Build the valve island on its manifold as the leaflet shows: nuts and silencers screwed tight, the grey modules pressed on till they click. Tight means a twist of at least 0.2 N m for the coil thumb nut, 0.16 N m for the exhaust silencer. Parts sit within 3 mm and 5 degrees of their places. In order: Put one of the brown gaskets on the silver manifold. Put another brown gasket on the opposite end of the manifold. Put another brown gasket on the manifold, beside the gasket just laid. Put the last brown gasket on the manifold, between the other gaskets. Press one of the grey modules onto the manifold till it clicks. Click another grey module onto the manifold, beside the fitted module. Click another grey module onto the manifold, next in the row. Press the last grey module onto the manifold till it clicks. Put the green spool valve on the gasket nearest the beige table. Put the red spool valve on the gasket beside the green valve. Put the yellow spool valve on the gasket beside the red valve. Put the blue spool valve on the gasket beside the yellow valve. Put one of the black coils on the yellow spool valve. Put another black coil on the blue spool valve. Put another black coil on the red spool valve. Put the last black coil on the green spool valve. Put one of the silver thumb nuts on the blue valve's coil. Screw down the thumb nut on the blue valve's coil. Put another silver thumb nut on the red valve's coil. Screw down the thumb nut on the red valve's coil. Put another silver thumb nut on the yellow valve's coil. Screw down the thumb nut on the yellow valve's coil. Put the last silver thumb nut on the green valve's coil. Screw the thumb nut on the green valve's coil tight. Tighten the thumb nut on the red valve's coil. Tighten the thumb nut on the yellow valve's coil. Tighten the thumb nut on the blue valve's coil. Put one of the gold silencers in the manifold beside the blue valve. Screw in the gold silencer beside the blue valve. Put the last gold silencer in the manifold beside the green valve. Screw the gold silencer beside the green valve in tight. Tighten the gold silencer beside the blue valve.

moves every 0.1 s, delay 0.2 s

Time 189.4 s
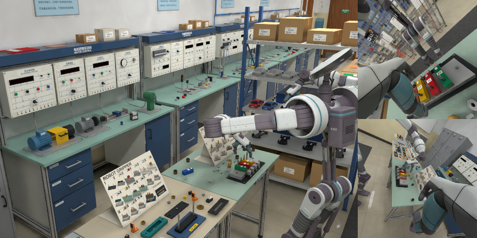C520 R713696881500600500407500463022t524529633i525588635m509554592e824644826 L606758795511598519414499552066t521501653i521384655m509445593e545674702

L438497491497482502500e495492472
L438500491496481502500e496494475
L438499491496481501500e497494478
L438500491496481501500e498495482
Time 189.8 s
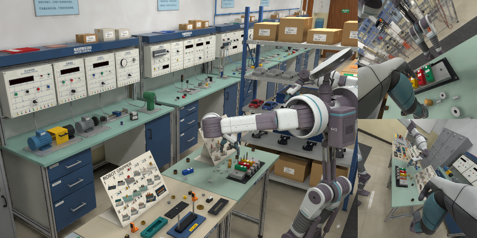C520 R713696881500600500407500463022t524529633i525588635m509554592e824644826 L582754792506598517405500531067t521501653i521383655m509445593e542669690

L438501491496481501500e499496485
L437504491496481501500e499498489
L438509491496480501500e500501492
L440515492496479501500e500504496
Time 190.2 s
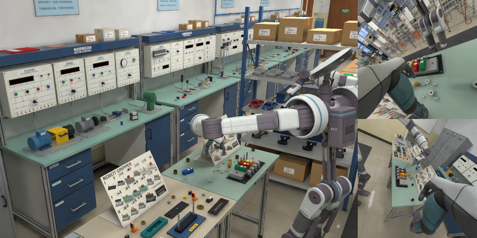C520 R713695881500600500407500463022t524529633i525588635m509554592e824644826 L552753787501599511400501500067t521501653i521383655m509445593e541667681

L442518493496478501500e501505500
L448526492496479500500e502510504
L454528493497480500500e503512507
L464528495498483500500e503512508
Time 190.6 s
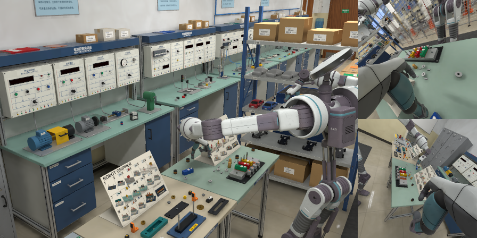C520 R713696881500600500407500463022t524529633i525588635m509554592e824644826 L527760783499600505405500470067t521501653i521383655m509445593e541670681

L472526496498486500500
L480522498498490501500
L487516499499493501500
L493508500500496501500
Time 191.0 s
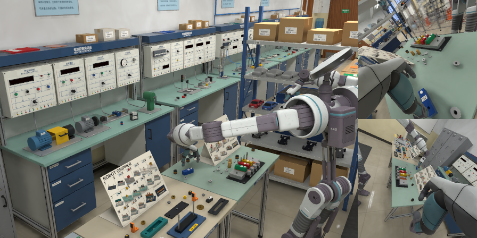C520 R713696881500600500407500463022t524529633i525588635m509554592e824644826 L514770781500600501413501450067t521501653i521383655m509445593e542674685

hold
hold
hold
hold
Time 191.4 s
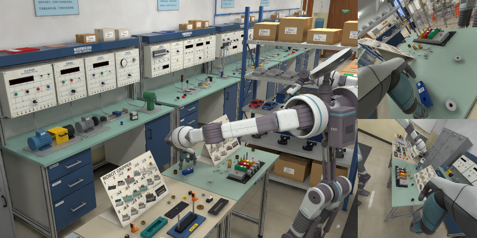C520 R713696881500600500407500463022t524529633i525588635m509554592e824644826 L510774781500600500417500444067t521501653i521383655m509445593e543677686

hold
hold
L500505500
L500511499500499500500
L501515499
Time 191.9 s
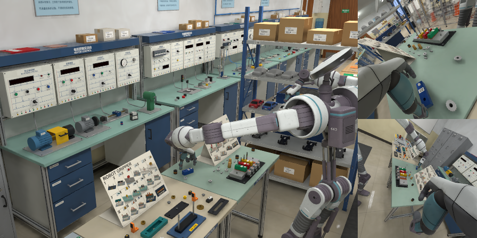C520 R713696881500600500407500463022t524529633i525588635m509554592e824644826 L510774781500600500417500445067t521501653i521383655m509445593e543677686

L500514500
L500512500
L500510500500499500500
L500505500
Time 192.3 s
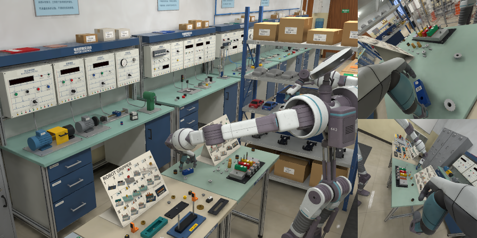C520 R713696881500600500407500463022t524529633i525588635m509554592e824644826 L510779781500600500417500444067t521501653i521383655m509445593e544679687

hold
hold
Lt500496500i500504500
Lt500494500i500505500
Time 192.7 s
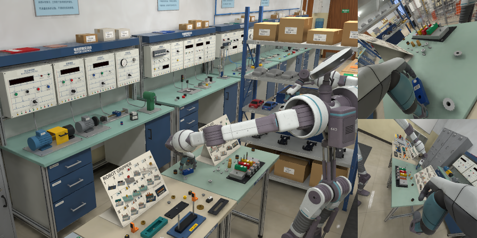C520 R713696881500600500407500463022t524529633i525588635m509554592e824644826 L510782781500600500418500443067t521501653i521383655m509445593e544681688

Lt500494500i500505500
Lt500494500i500505500
Lt500495500i500505500
Lt500495500i500505500
Lt500499500i500501500
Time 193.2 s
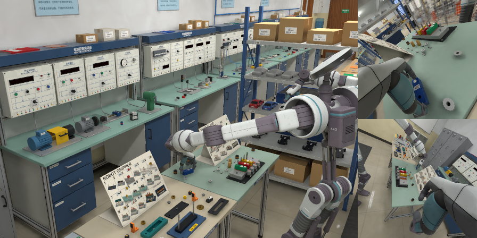C520 R713696881500600500407500463022t524529633i525588635m509554592e824644826 L510782781500600500418500443056t521494653i521390655m509445593e544681688

Lt501491500i501509500m500500499
Lt501482500i502518500m500501496
Lt501475499i502525499
Lm500500496
Lt501474498i502525498m500500496
Lm500500496
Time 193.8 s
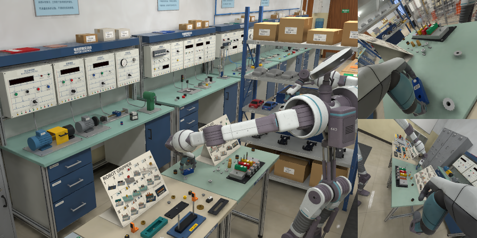C520 R713696881500600500407500463022t524529633i525588635m509554592e824644826 L510782781500600500418500443051t522492653i522393655m509446589e544681688

Lm500500496
hold
Lm500500496e499495503
Le498490505
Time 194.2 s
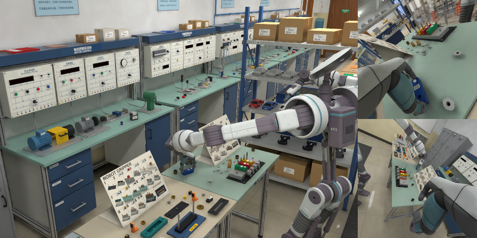C520 R713696881500600500407500463022t524529633i525588635m509554592e824644826 L510782781500600500418500443051t521491653i521393655m509446584e544681688

Le497487507
Lm500499498e497487507
Le497487507
Le498488508
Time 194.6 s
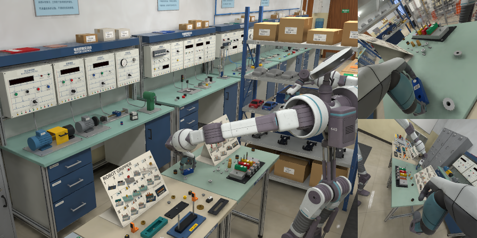C520 R713696881500600500407500463022t524529633i525588635m509554592e824644826 L510782781500600500418500443051t521491653i521393655m509446581e543678690

Le499489508
hold
hold
hold
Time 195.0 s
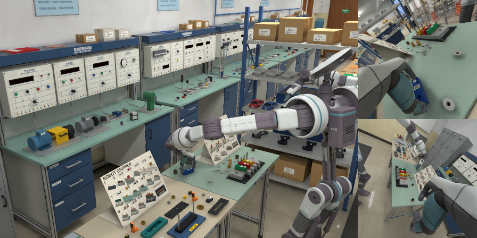C520 R713695881500600500407500463022t524529633i525588635m509554592e824644826 L510782781500600500418500443052t521491653i521393655m509445579e543672693

hold
L500486500500501500500e498496492
L503471500500503500500e496489486
L513456504500506500500e494479483
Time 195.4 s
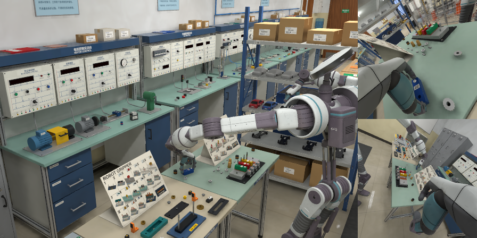C520 R713696881500600500407500463022t524529633i525588635m509554592e824644826 L510782781500600500418500443052t521491653i521393655m509445579e543672693

L528451507500510500500e494474486
L544457511500516500500e496476492
L555465514499519499500e498481500
L564478516499521498500e499488509
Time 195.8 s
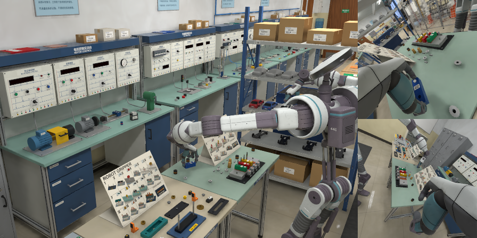C520 R713696881500600500407500463022t524529633i525588635m509554592e824644826 L518764783499600501412499453052t521491653i521393655m509445579e540662685

L566485517499522499500e500492515
L567488517499522499500e502493520
L568488517499522499500e503494525
L569490517499522498500e504495529
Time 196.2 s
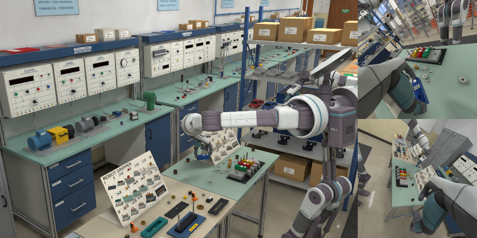C520 R713696881500600500407500463022t524529633i525588635m509554592e824644826 L540756788499600500403499477052t521491653i521393655m509445579e540658688

L570491517499522498500e505497533
L568490517500522499500e507497536
L567489517500522499500e509496539
L567493516500521499500e512498543
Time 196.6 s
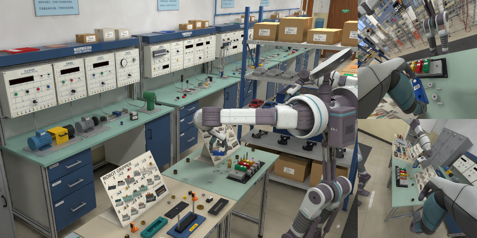C520 R713696881500600500407500463022t524529633i525588635m509554592e824644826 L568752794499600500400499509052t521491653i521393655m509445579e541656699

L568497516499519499500e514501546
L565501516499517499500e517503545
L560508514500514499500e518506543
L552510512500511499500e517507537
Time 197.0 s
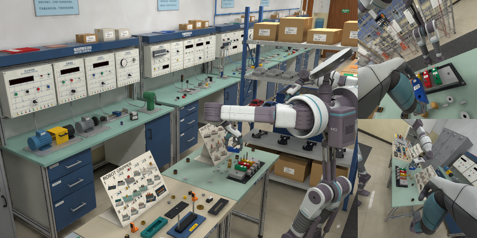C520 R713696881500600500407500463022t524529633i525588635m509554592e824644826 L596748801499600500408499538052t521491653i521393655m509445579e546655716

L543509509500509499500e516508532
L531506507500507500500e513506523
L522503506501504500500e509503516
L512503502500502499500
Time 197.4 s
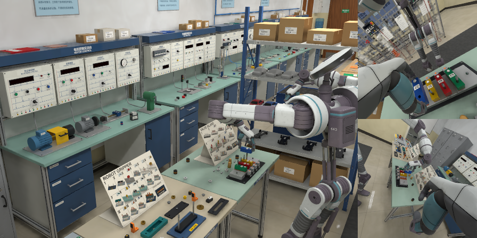C520 R713696881500600500407500463022t524529633i525588635m509554592e824644826 L618752806500600499416500554052t521491653i521393655m509445579e553658733

hold
hold
hold
hold
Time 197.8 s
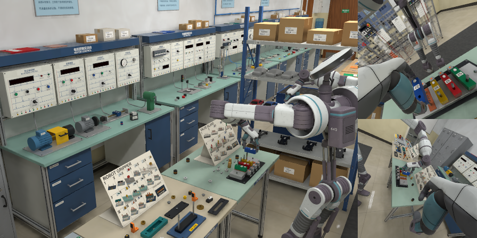C520 R713696881500600500407500463022t524529633i525588635m509554592e824644826 L625754808500600499418500557052t521491653i521393655m509445579e556659737

hold
hold
hold
L500499500
hold
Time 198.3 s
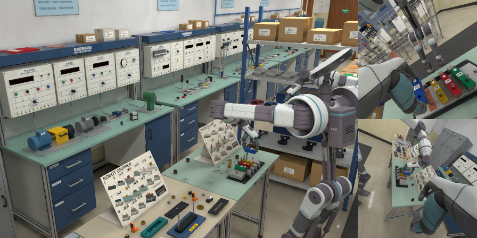C520 R713696881500600500407500463022t524529633i525588635m509554592e824644826 L624753808500600499418501557052t521491653i521393655m509445579e556659737

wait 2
L501501500501500500500
L501502500503499500500
L500503500504498500500
L499502500
L500502500
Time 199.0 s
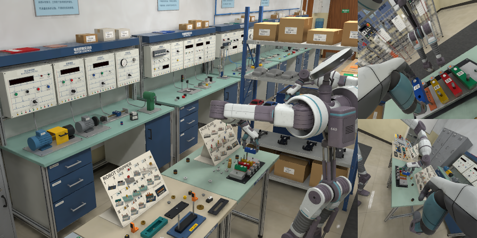C520 R713696881500600500407500463022t524529633i525588635m509554592e824644826 L625754808500600502418499557052t521491653i521393655m509445579e555659736

L500502500
L500503500
L500502500
L500502500
